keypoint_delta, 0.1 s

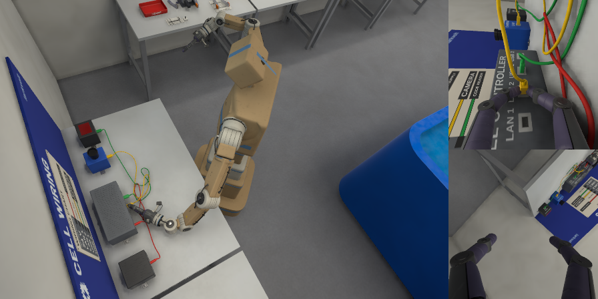R -72 1275 1398, -68 45 -57, 12 -71 -70, 92, tips 0 -55 146, 0 54 147. L -279 1425 414, -90 10 42, 12 99 2, 6, tips 0 12 145, 0 -10 144. Base. Camera 2276, 12 87 47, 99 -14 0

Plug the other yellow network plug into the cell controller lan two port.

R499500500501497496500503502t500500500i500499500 L490498497497491496499502497t500472483i500538474 B500500500
